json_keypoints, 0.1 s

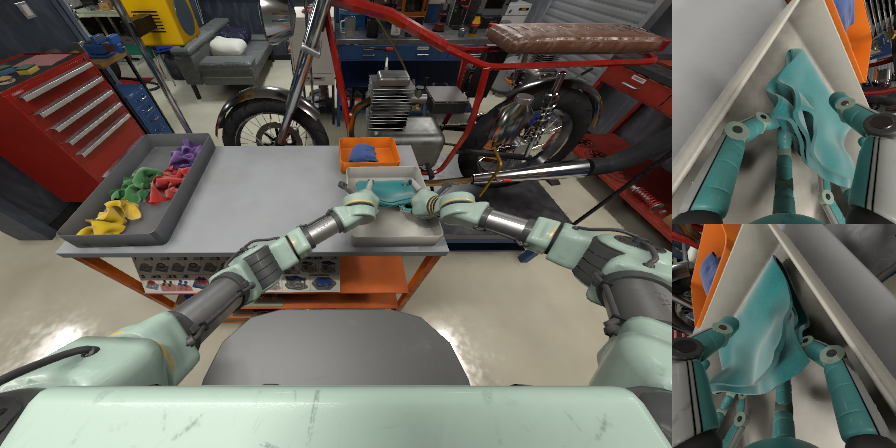R 653 -252 909, 73 25 -64, -61 -21 -77, 43, tips 0 -63 146, 11 6 147, -11 6 147. L 652 -113 909, 73 -22 -64, 61 -19 77, 42, tips 0 64 147, 10 -6 147, -11 -6 147. Base. Head 0 52. Camera 102 -3 1488, 61 0 -79, 0 -100 0
{"right": {"points": [565.4, -282.1, 986.0, 671.6, -246.0, 933.0, 633.6, -258.8, 885.0], "thumb": [0.0, -63.3, 146.4], "index": [10.6, 6.2, 146.8], "middle": [-10.6, 5.9, 146.8]}, "left": {"points": [563.8, -85.7, 986.3, 670.9, -118.7, 933.2, 632.7, -106.6, 885.4], "thumb": [0.0, 63.8, 147.0], "index": [10.1, -5.8, 147.1], "middle": [-10.7, -5.9, 147.0]}, "base": [0.0, 0.0, 0.000], "head": [0.000, 0.907]}

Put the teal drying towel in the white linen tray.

{"right": {"points": [552.1, -282.2, 986.2, 658.1, -246.1, 933.1, 620.4, -258.8, 885.4], "thumb": [0.0, -63.7, 147.1], "index": [10.4, 5.8, 146.6], "middle": [-10.3, 5.5, 146.6]}, "left": {"points": [550.4, -85.4, 986.1, 657.2, -118.3, 932.7, 619.5, -106.4, 885.5], "thumb": [0.0, 63.8, 147.1], "index": [9.9, -5.5, 146.9], "middle": [-10.4, -5.6, 146.8]}, "base": [0.1, 0.1, 0.000], "head": [-0.001, 0.907]}
